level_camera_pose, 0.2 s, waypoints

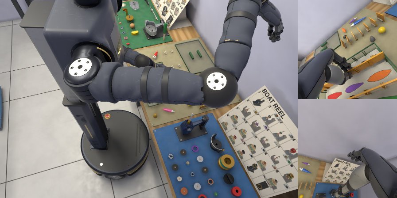R 370 459 553, 0 100 0, 100 0 -1, 96, tips 15 -12 123, 21 106 124, 4 106 125, -13 107 122, -28 104 102. L 102 939 706, 6 100 2, -94 6 -35, 0, tips 15 -40 124, 23 -52 126, 6 -54 125, -10 -42 56, -22 -42 51. Base. Camera 1764, 2 85 53, 100 -3 0
R593615388500600500600500499096t500500500i500500500m500500500r500500500l500500500 L525735427506600502406506465000t500500500i500500500m500500500r500500500l500500500 B500500500

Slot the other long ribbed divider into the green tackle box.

L525737427505600501406505465000t502486495i498508497m500506497l501501501
